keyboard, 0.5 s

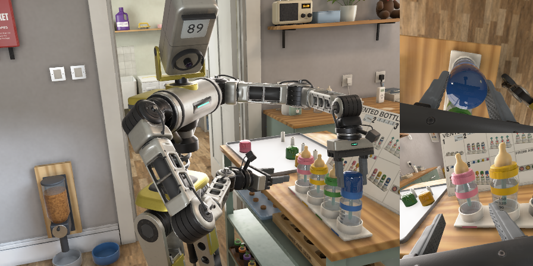R 234 499 1141, 88 14 45, 45 0 -89, 70. L 396 439 930, 3 98 -21, -99 1 -13, 55. Base. Camera 598, -2 28 96, 100 6 0

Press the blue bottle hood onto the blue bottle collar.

L> d1 r12 w2 x10
